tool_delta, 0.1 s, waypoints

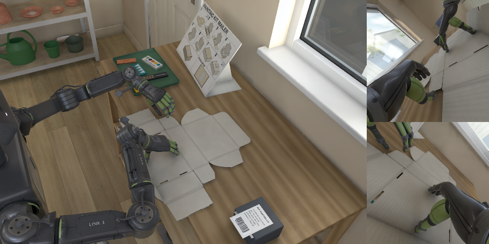R -69 1027 836, 7 100 3, 88 -7 48, 96, tips 16 -13 123, 21 106 124, 4 107 126, -12 107 122, -28 104 102. L -63 1007 1050, 48 84 -24, -58 52 63, 46, tips 15 -16 124, 21 -78 125, 4 -78 125, -12 -78 122, -27 -80 109. Base. Camera 1843, 2 71 70, 100 -2 0

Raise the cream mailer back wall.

R500497499480500500500t500500500i500500500m500499499r500500500l500500500 L501502507499500499500t500500500i500500500m500500501r500500500l500500500 B500500500
